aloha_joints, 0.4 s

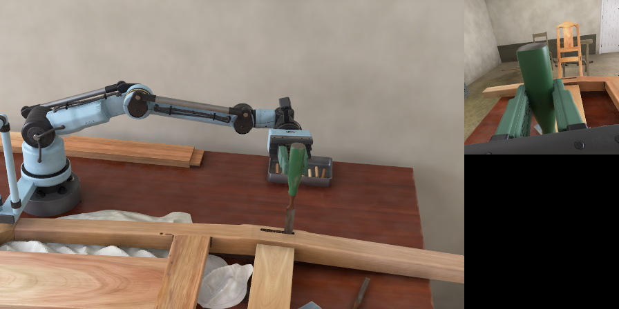R joints -7 73 99 -90 87 -93, 618 -140 1046, 17 -99 0, -98 -17 5, 30. Camera 628 -1559 1947, -9 85 -53, 99 12 2
[-0.121, 1.268, 1.729, -1.575, 1.520, -1.616, 0.32]

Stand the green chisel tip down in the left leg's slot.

[-0.123, 1.286, 1.735, -1.584, 1.521, -1.624, 0.00]
